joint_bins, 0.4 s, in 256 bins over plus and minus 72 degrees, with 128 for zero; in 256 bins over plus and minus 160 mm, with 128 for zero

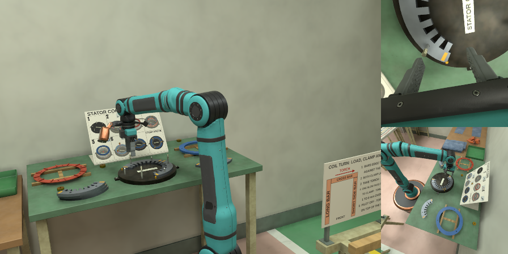R joints -9 -1 101 0 80 -73, 642 91 107, 0 -1 -100, -99 14 0, 70. Base. Camera -961 764 641, 82 -52 -24, -55 -84 -5

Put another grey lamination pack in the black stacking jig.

110 125 131 129 128 142 161 128 128 128
